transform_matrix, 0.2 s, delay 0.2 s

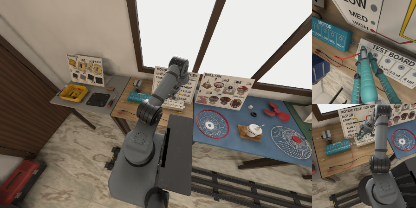R 29 -536 73, 46 0 -89, -44 -87 -23, 26. Base. Head -77 54. Camera -44 97 858, 13 -57 -81, -98 -22 0
matrix: 0.772 -0.440 0.459 0.029 -0.496 -0.868 0.002 -0.536 0.398 -0.229 -0.888 0.073; gripper: 0.026
base: 0.000 0.000 0.000
head: -1.350 0.949

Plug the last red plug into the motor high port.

matrix: 0.772 -0.441 0.457 0.015 -0.497 -0.868 0.003 -0.537 0.396 -0.229 -0.889 0.109; gripper: 0.033
